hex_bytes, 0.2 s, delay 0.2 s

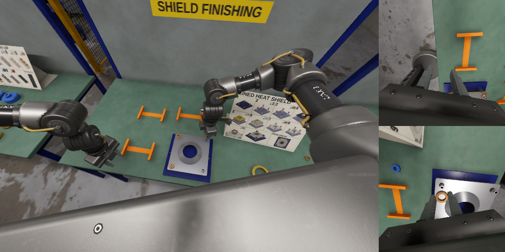R 93 633 344, 0 100 1, 17 1 -99, 29. L -329 581 190, 0 100 0, 42 0 91, 42. Base. Head -10 58. Camera 773, 0 85 53, 100 0 0

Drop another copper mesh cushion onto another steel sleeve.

818804909800800800FEF8008008008008008009F3800800800800800
